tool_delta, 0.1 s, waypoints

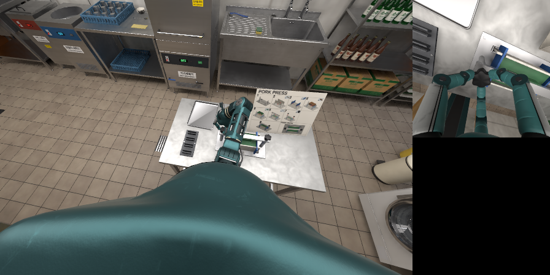R 103 712 450, 0 100 0, 95 0 -31, 30, tips 0 -23 152, 21 12 152, -19 11 152. Base. Camera 865, 0 88 48, 100 0 0

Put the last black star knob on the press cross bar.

R501500502500500501485t499512495i487494494m513488492 B499500500
